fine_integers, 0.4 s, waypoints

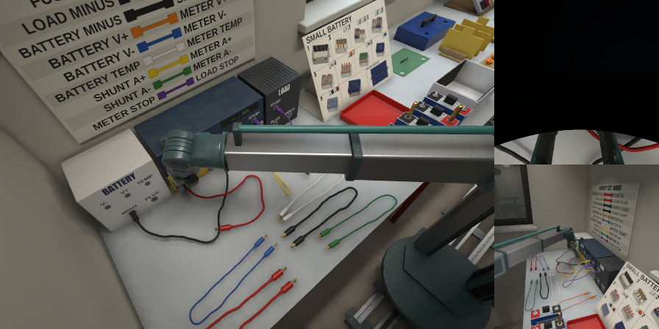R 701 -708 62, 2 -35 -94, -100 -2 -2, 25. Base. Camera 789 -235 700, -33 -51 -80, -79 61 -6
70131,-70753,6189,20531,-20159,3889,2525,0,0,0

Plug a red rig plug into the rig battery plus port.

68806,-61888,8605,25233,-14969,4852,711,-3,-2,-6
